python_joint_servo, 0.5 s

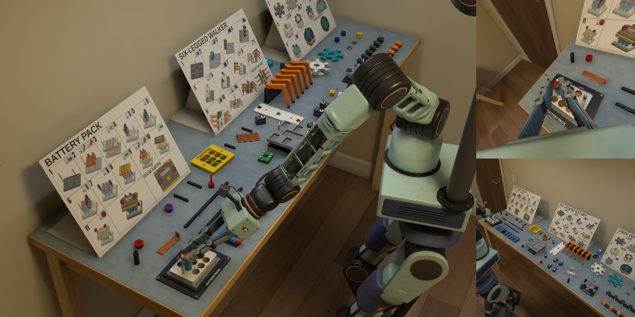R joints -70 47 -31 119 0 -31 28, 524 390 85, 69 39 -60, 49 -87 0, 17. Torso joints 405. Base. Camera 150 1352 1173, 21 -76 -61, -96 -26 1
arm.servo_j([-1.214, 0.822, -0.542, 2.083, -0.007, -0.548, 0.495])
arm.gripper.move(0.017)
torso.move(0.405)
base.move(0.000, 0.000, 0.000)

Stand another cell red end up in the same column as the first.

arm.servo_j([-1.212, 0.818, -0.542, 2.086, -0.009, -0.549, 0.495])
arm.gripper.move(0.032)
